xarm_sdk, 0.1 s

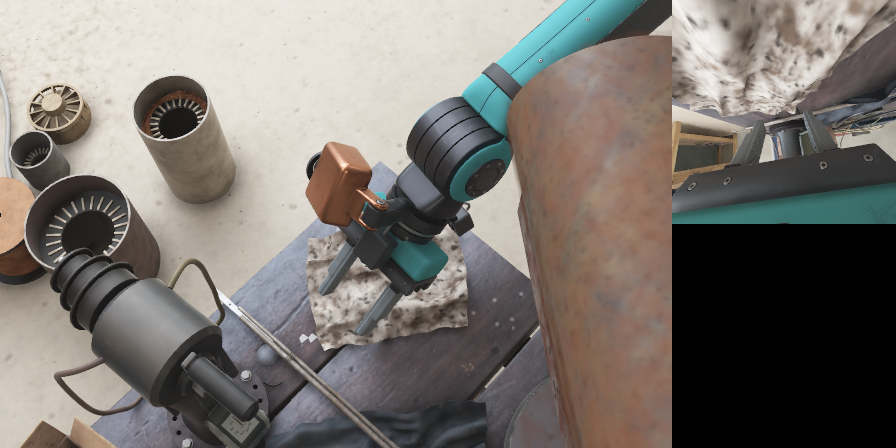R 775 -979 641, 47 -55 -69, 76 65 -1, 53. Camera 1113 -912 1555, -43 -8 -90, 0 100 -9
arm.set_servo_cartesian([774.6, -979.0, 641.1, -179.1, 46.3, 131.5])
arm.set_gripper_position(412)

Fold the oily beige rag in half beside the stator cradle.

arm.set_servo_cartesian([767.3, -969.6, 648.8, -179.6, 45.3, 142.6])
arm.set_gripper_position(496)
